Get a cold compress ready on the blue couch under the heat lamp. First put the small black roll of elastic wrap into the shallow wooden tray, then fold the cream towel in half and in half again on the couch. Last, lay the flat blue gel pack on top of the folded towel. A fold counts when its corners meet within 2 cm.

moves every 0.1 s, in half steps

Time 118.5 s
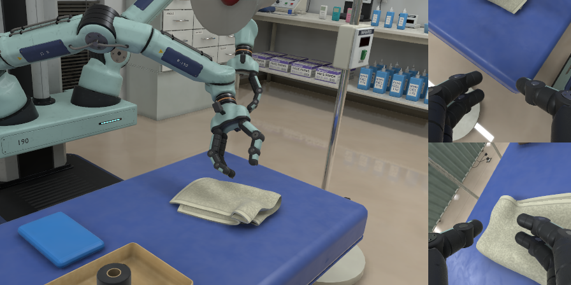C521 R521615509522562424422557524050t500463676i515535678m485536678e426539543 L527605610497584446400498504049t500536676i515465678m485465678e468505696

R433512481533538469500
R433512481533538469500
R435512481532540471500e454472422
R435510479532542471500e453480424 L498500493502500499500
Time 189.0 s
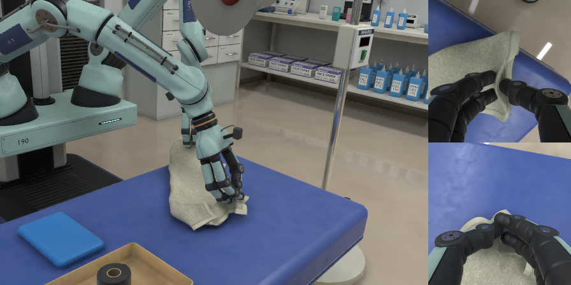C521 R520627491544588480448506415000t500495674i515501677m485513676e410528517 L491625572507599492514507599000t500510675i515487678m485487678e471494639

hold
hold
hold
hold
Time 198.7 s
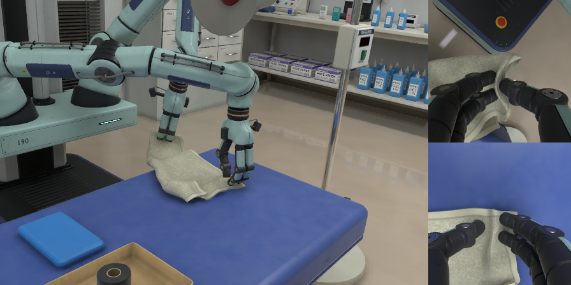C521 R522637536502600498555497416019t500466676i515508678m485508679e433563547 L466631598478596520497479598000t500510676i515487678m485488678e473495640

R500510500i500494500m500494500
Rt500506499i500496498m500496498
Rt500517495i500489494m500489494
Rt500527491i500483490m500482490
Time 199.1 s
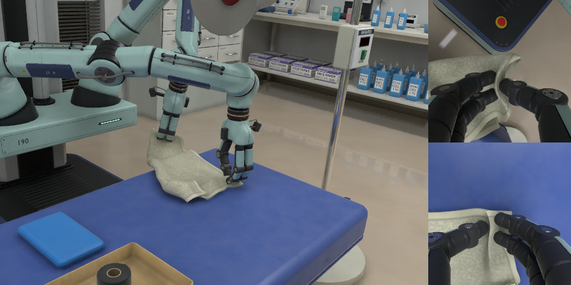C521 R522637536502600498555497416003t500475674i515500675m485500676e433563547 L466631598478596520497479598000t500510676i515487678m485488678e473495640

Rt500525491i500483491m500483491
Rm500484492
Ri500484492m500483492
Rt500521492i500483492
Rm500483491
Rm500483491
R499498498500502498500t500522491i500483491 L504492499498504500500
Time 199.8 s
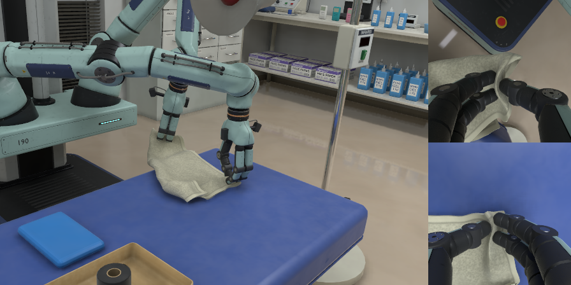C521 R522637536502600497555497416001t500476674i515499676m485499676e433563547 L466631598478596520497479598000t500510676i515487678m485488678e473495640

R493486494501504494500 L511478499495510497500
R490474491502508492500e473424446 L515466500491516494500
R485462488503512488500m500483491e467418436 L516462500490518491500
R479460484503516488500 L517462498490518491500
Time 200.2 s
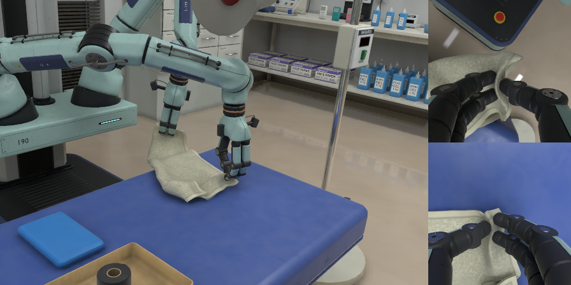C521 R520633534507600498550495413000t500476674i515499676m485499676e428549537 L469625598484597516506485599000t500510675i515487678m485488678e468491645

R472460479503520486500 L517462498492518492500
R467466475504524484500 L515464498491518494500
R460470469504528484500 L515468498491516494500
R455470466504532483500 L515468498491516494500
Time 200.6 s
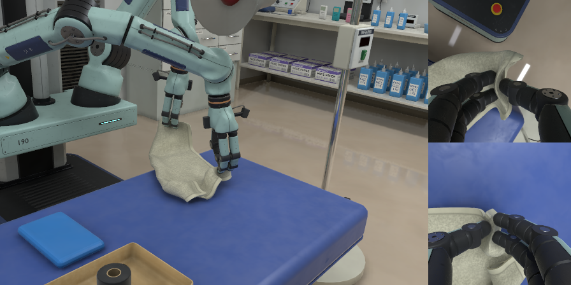C521 R514626529517598498534492406000t500476674i515499676m485499676e417532526 L473617597491599511517491598000t500510675i515487678m485488678e462487651

R450468461503538480500 L515464498491518494500
R443466457503542478500 L517460498490518491500
R437462457506544477500 L517456496488520489500
R431458456508546477500t500522491 L517452496488522489500
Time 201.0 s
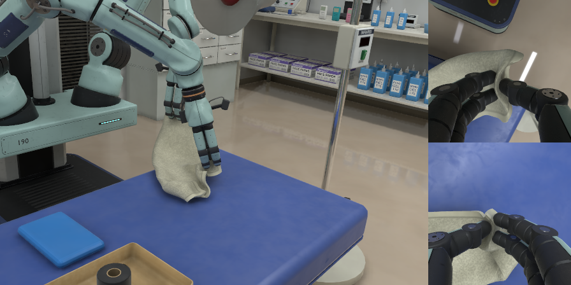C521 R503618521531595493504491400000t500477674i515499676m485499676e401515518 L476609596498600504530497595000t500510675i515487678m485488678e454483658

R429454461507546479500 L518450494488522489500
R428450467507544481500 L518452494488522489500
R427448477508542484500e420432515 L516452494489522487500t500476487
R428446484510540484500 L515450491489522487500
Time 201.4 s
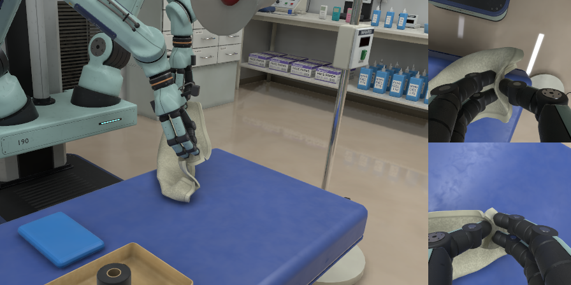C521 R488608514542590486472498404000t500477674i515499676m485499676e384498520 L480599595506600495545501589000t500510675i515487678m485488678e445480665

R428446490512538486500t500522491 L515450491489520487500
R429444494511536488500i500483491 L515452491491520487500
R430442499511532490500 L515452491491520485500
R430442501510530492500 L515450489489520485500
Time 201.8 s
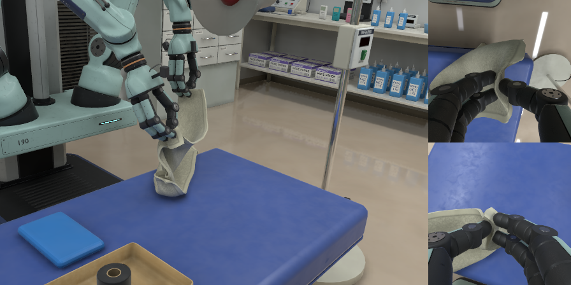C521 R475598512547587482451508413000t500477674i515499676m485499676e367487526 L483590593513598488556503583000t500510675i515487678m485488678e436478670

R431440505510530494500 L513450489489520485500
R432440508510528494500 L515450491489520485500
R433440512510524494500 L515450491489520487500
R434440514509522496500 L513450491489520487500
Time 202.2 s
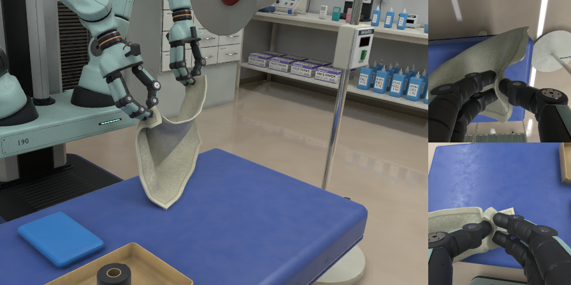C521 R459584514548585478434519427000t500477674i515499676m485499676e349480531 L487578590521595476569502572000t500509675i515487678m485488678e427477676

R437438519509520498500 L513452489489520485500
R439436522507516498500 L515452489489520485500
R439436522507516498500 L515450491489520485500e469500515
R439436522507516498500 L515450491489520487500
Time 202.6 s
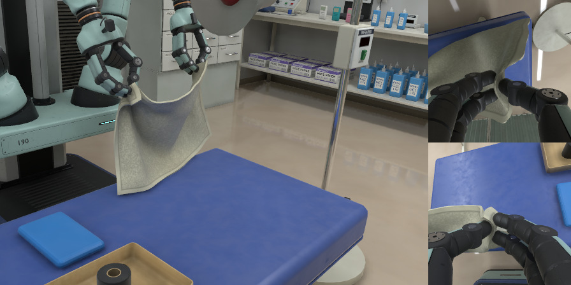C521 R446571518548585476426524438000t500477674i515499676m485498676e331477536 L490568588527590466579500561000t500509675i515487678m485488678e421478680

R441434522508516500500 L515452491489520487500
R445440523506514500500 L513456491491518487500
R465462516504508499500 L508470494494512490500
R486486505
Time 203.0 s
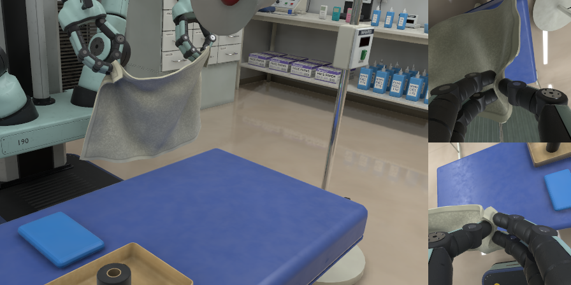C521 R435559522547585475421529446000t500477674i515499676m485498676e316477541 L492559586529585457586496551000t500509675i515487678m485488678e418478683

R500498500501500502500
hold
L500500500
hold
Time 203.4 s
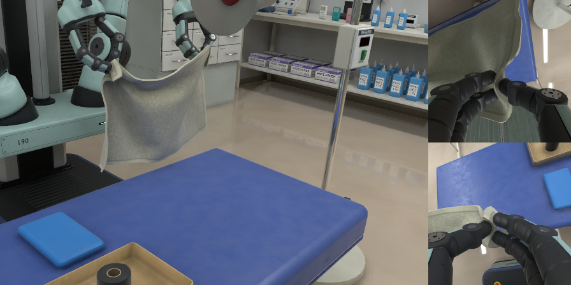C521 R435559522547585476421528446000t500477674i515499676m485498676e316477540 L492559586529585457586496551000t500509675i515487678m485488678e418478683

hold
hold
hold
hold
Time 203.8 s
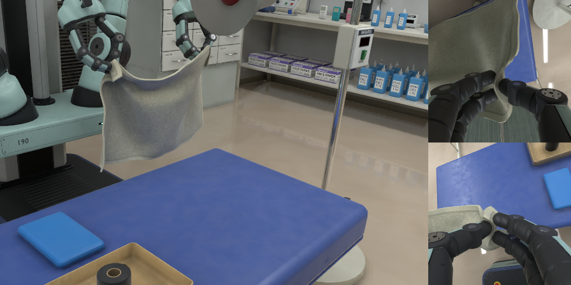C521 R435559522547585476421528446000t500477674i515499676m485498676e316477540 L492559586529585457586496551000t500509675i515487678m485488678e418478683

hold
hold
hold
hold
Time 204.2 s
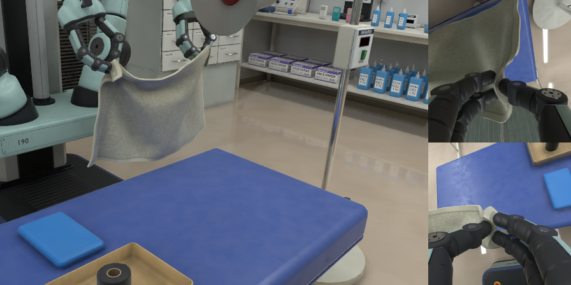C521 R435559522547585476421528446000t500477674i515499676m485498676e316477540 L492559586529585457586496551000t500509675i515487678m485488678e418478683

hold
hold
hold
hold
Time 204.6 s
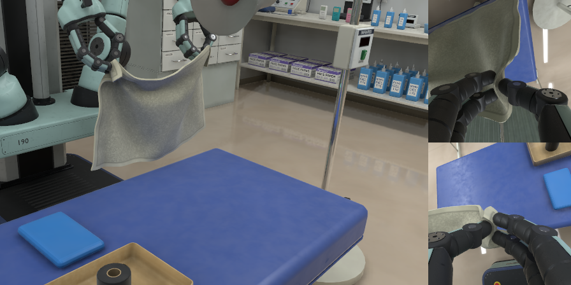C521 R435559522547585476421528446000t500477674i515499676m485498676e316477540 L492559586529585457586496551000t500509675i515487678m485488678e418478683

hold
hold
hold
hold
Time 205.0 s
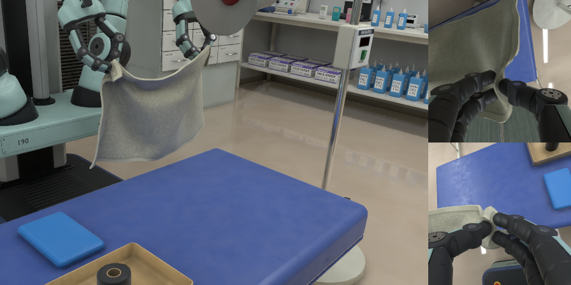C521 R435559522547585476421528446000t500477674i515499676m485498676e316477540 L492559586529585457586496551000t500509675i515487678m485488678e418478683

hold
hold
hold
hold
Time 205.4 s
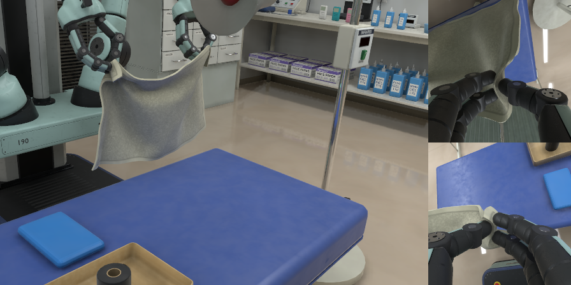C521 R435559522547585476421528446000t500477674i515499676m485498676e316477540 L492559586529585457586496551000t500509675i515487678m485488678e418478683

hold
hold
hold
hold
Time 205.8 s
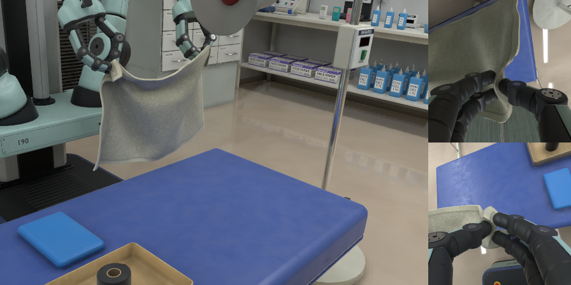C521 R435559522547585476421528446000t500477674i515499676m485498676e316477540 L492559586529585457586496551000t500509675i515487678m485488678e418478683

hold
hold
hold
hold
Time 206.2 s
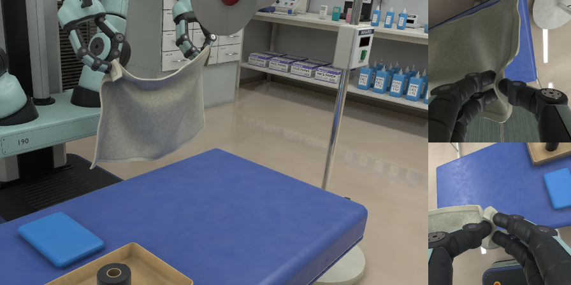C521 R435559522547585476421528446000t500477674i515499676m485498676e316477540 L492559586529585457586496551000t500509675i515487678m485488678e418478683

hold
hold
hold
hold
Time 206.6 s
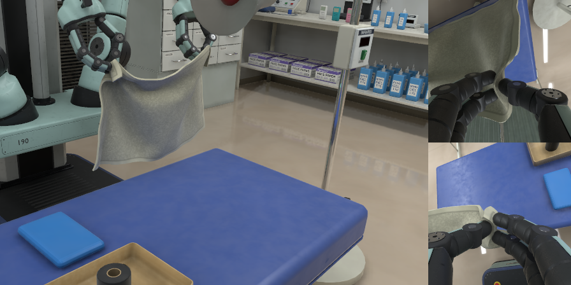C521 R435559522547585476421528446000t500477674i515499676m485498676e316477540 L492559586529585457586496551000t500509675i515487678m485488678e418478683

hold
hold
hold
hold
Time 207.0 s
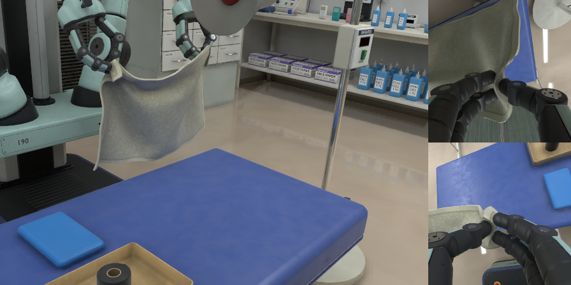C521 R435559522547585476421528446000t500477674i515499676m485498676e316477540 L492559586529585457586496551000t500509675i515487678m485488678e418478683

hold
hold
hold
R505502497 L505500497
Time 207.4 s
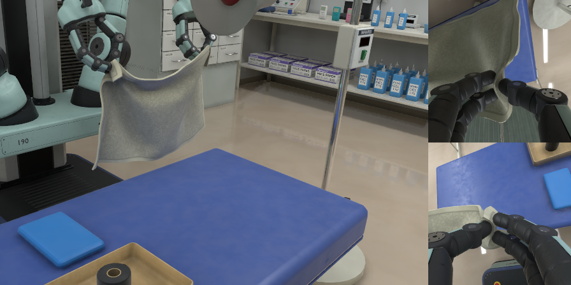C521 R435559522547585476421528446000t500477674i515499676m485498676e316477540 L492559586529585457586496551000t500509675i515487678m485488678e418478683

R510504492 L510502492
R518506484501502502500 L518506484502500500500
R527508476 L525510475
R537518466501502502500 L537520466504502501500
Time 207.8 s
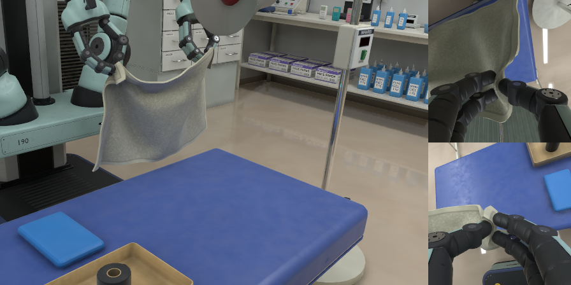C521 R438560519545586476420528447000t500477674i515499676m485498676e321477539 L496560583529586457586496551000t500509675i515487678m485488678e422478680

R545530460501502502500 L545530460504502501500
R555546452501502504500 L555546452506502501500
R559560447501502504500 L561560447506500500500
R564570444501502504500 L563572446506500500500
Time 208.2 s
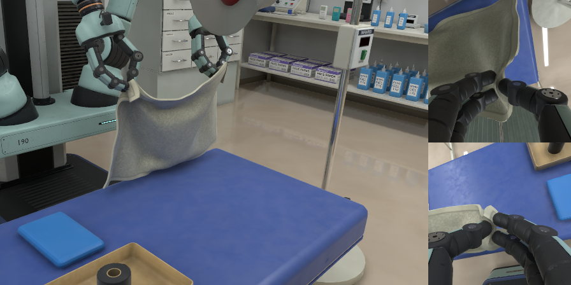C521 R449569510542588477418525448000t500477674i515499676m485498676e337478534 L507569573527588461587495550000t500509675i515487678m485488678e439479669

R563576446501502504500 L561574445504502499500
R563578446501502504500 L564576444504502501500
R564578444501502502500 L564578444504502499500
R564576442501502502500 L564578444504502499500
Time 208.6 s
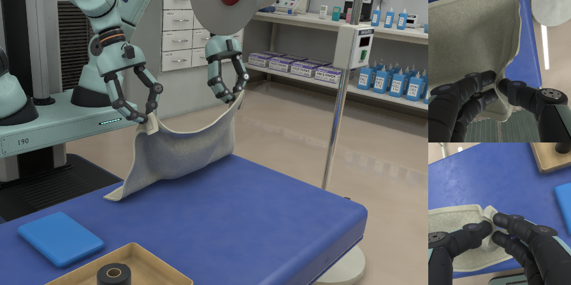C521 R462585498538590477417523450000t500477674i515499676m485498676e357483526 L520585562526590464587494549000t500509675i515487678m485488678e458485654

R564578444501502502500e587550456 L564578444504500499500
R563580446501502504500 L566580444506500500500
R564584444501502504500 L564582444506502500500
R564582444501502502500 L564582444504502499500
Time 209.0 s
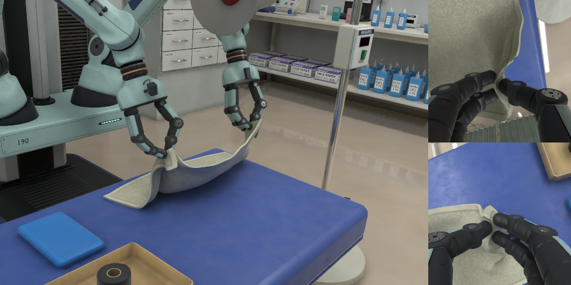C521 R475602486534591478415520451000t500477674i515499676m485498676e376495517 L533602550525591468588493547000t500509675i515487678m485488678e474496638

R564582444501502502500 L564582444504500499500
R564580444501502502500 L564580444504500499500
R565578446501502504500 L564578444504502499500
R563572446501502504500 L563574446504502499500
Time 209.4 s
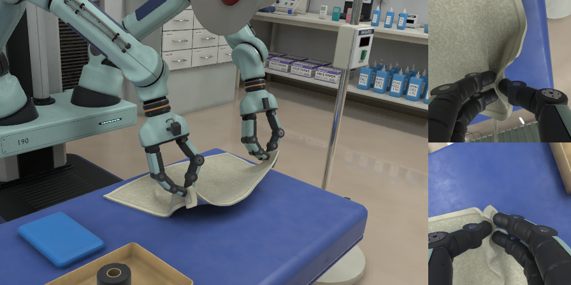C521 R488620474531593479414518453000t500478674i515499676m485498676e392512510 L546620538524593471588492546000t500509675i515487678m485488678e486513623

R560566449501502502500 L560566449504502499500
R551554455501502502500 L550554457504500499500
R541542467 L540540465502500499500
R529526476 L527524474502500499500
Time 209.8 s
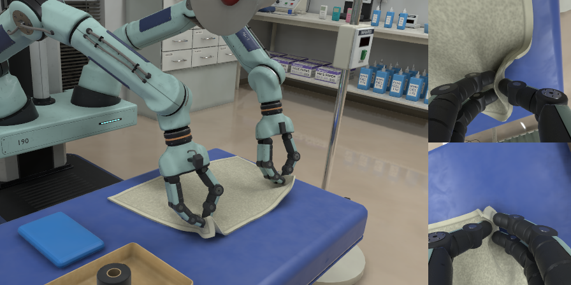C521 R499631465528594481413516454000t500478674i515499676m485499676e403530506 L556632529523594474589491545000t500509675i515487678m485488678e492530611

R516516485498502500500 L518514486
R508506494 L508506494
hold
hold
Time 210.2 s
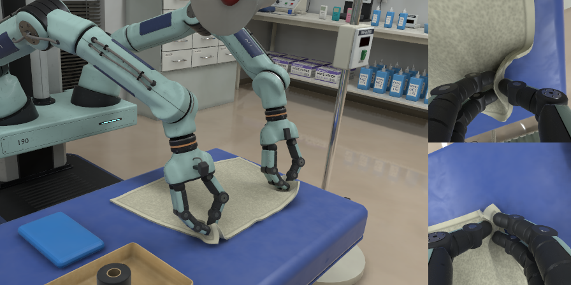C521 R501634463528594480412516454000t500478674i515499676m485499676e405534506 L558634527523594475589490545000t500509675i515487678m485488678e492533609

L500498500
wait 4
R500498500 L500498500
R500496500t500514495i500495496m500495496 L500496500t500487492i500512493m500510494
R500494500t500496500i500519501m500520501 Lt500511500i500492499m500490499
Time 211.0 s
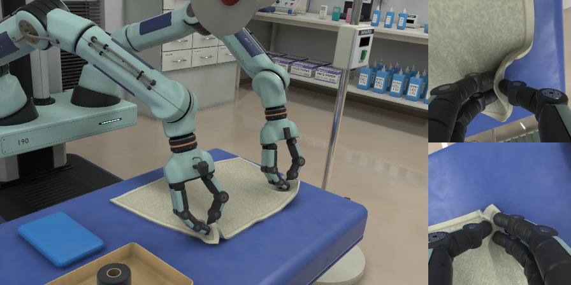C521 R501633463528594480412516454000t500478674i515500676m485500676e405534506 L558633527523594475589490545001t500510675i515486678m485487677e492533609

R500494500t500483502i500538502m500534502 L500496500t500528502i500476500m500476501
R500494500t500478503i500537502m500532502 L500496500t500532503i500473501m500472501
R500490500i500527501m500527501 L500492500t500524502m500479501
R500468500t500493501i500512500e491490496 L500480500t500510500i500491500m500490500
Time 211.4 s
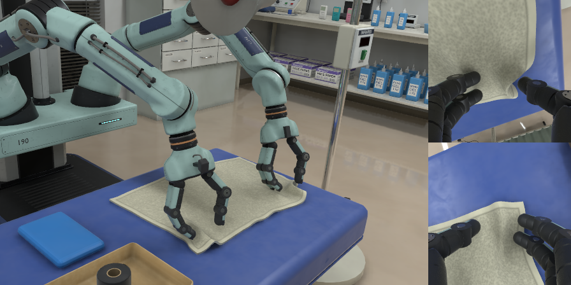C521 R501631463528594480412516454056t500458677i515538678m485536678e405533507 L558632527523594475589490545058t500541677i515461678m485460678e492533609

R498446508500498500500i500504500 L500466498m500498500
R491446537500494502500 L497458495
R486464573500490502500 L492460492500498502500
R481484592497486503500 L483468479499492504500
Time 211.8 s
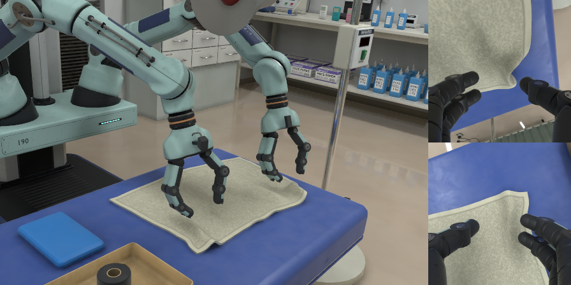C521 R499622473528594480415515450060t500457677i515540678m485541678e401524509 L558624526523594475588491547060t500542677i515459678m485459678e490529610

R479496600497486503500 L470480465499486506500
R479502606497486503500 L463494458499484506500
R477502606497486503500 L462500455499482506500
R477500606499484504500 L460500453499482506500
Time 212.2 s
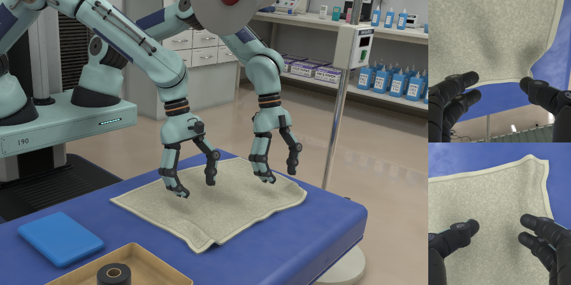C521 R495622495529594481420512441060t500457677i515540678m485541678e399513518 L550622517522595476582495557060t500542677i515459678m485460678e487529603

R478502604499484506500e496468538 L458502452499482506500
R480502604497484505500e498472539 L460502453496482507500
R479502606497486503500 L460502453496484507500
R477502606499486504500 L460502453499484506500
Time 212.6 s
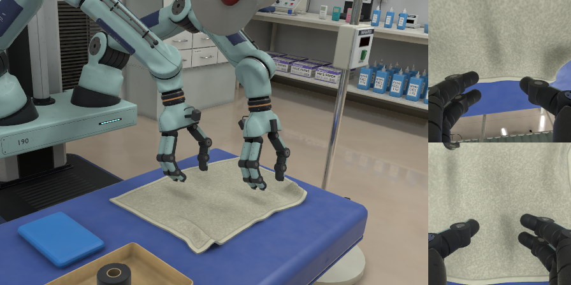C521 R491623514528594482426509433060t500457677i515540678m485541678e399506527 L543623508520595477575500566060t500542677i515459678m485460678e483530596

R478502604499484504500 L460502453499482506500
R480502602497484503500 L460502453498482508500
R479500598497486503500 L463502458497484505500
R486502564 L476502471497490503500
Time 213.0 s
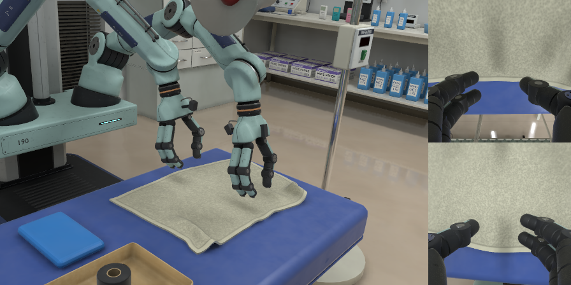C521 R487623538528594483434506425060t500457677i515540678m485541678e399501538 L533624498518596478566504575060t500542677i515459678m485460678e478534588

R494500523500496502500 L492500490
hold
hold
hold
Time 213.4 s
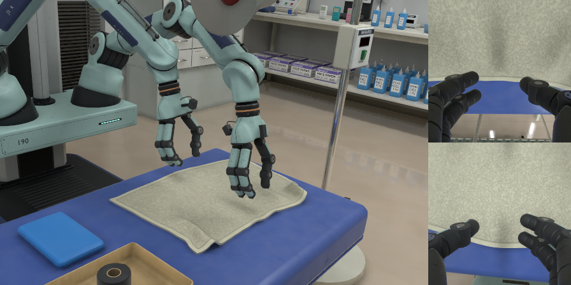C521 R486623539528595483435505424060t500457677i515540678m485541678e399501539 L533624497518596478565505576060t500542677i515459678m485460678e477534587

R500522502495504503500 L495522495498504500500
R499544504488508507500 L488544489496508499500
R499558506483510508500 L486558488494510499500
R499554506483510508500e545534549 L486552488494508499500
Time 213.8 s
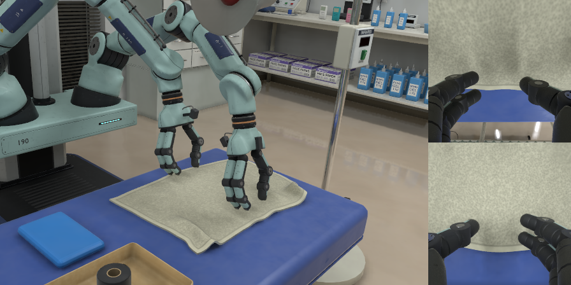C521 R486632539522594474431496428060t500458677i515540678m485541678e405505546 L531632495518595474569507572060t500542677i515459678m485460678e478536587

R499544504488506505500 L492544492496506499500
R500534502495504503500 L497534497
R500518502 L500518500
hold
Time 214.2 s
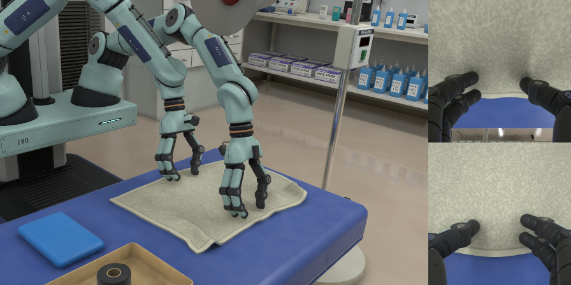C521 R486636540520593471429493430060t500459676i515540678m485542678e410509550 L530636495518595473570507571060t500542676i515459678m485460678e479539586

Rt500499500
Rm500498500
hold
R498510500t500503500i500497500m500497500 Lt500497500i500504500m500504500
R498508500500500502500t500504500i500495500m500495500 L500510500t500495500i500505500m500505500
Lm500505500
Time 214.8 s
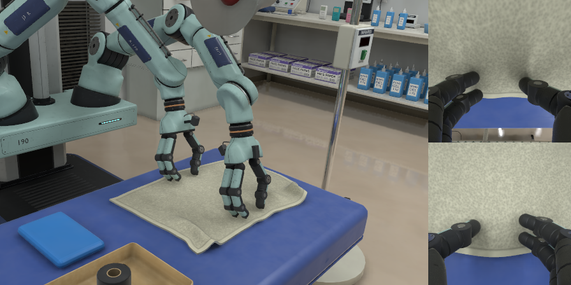C521 R486636540520593470429493430056t500460676i515537678m485540678e410509550 L530636494518595473570507571055t500540676i515461678m485463678e479539586

Rt500504500i500495500 Lt500495500i500505500m500506500
R498508500500500502500t500504500i500495500m500495500 L498510501498500501500t500495500i500505500m500506500
Ri500495500 Lt500495500i500505500m500506500
R498508500497500503500t500504500i500495500 L500510502t500495500i500505500m500506500
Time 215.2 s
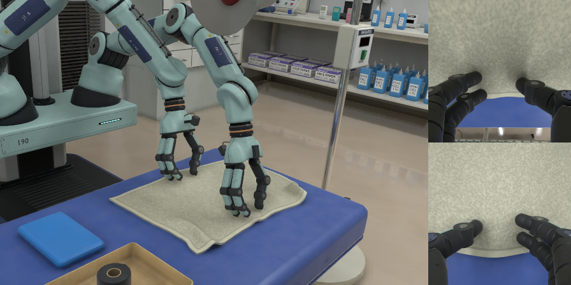C521 R486636540519593470429492430049t500463676i515532678m485538678e410509550 L530636495518594472571507571046t500535676i515465678m485470678e480538587

Rt500504500i500495500m500495500 L500510502499500504500t500495500i500505500m500506500
Ri500495500 Lt500495500i500505500m500506500
R498508500t500504500i500495500m500495500 Lt500495500i500505500m500506500
Ri500495500 Lt500496500i500505500m500506500
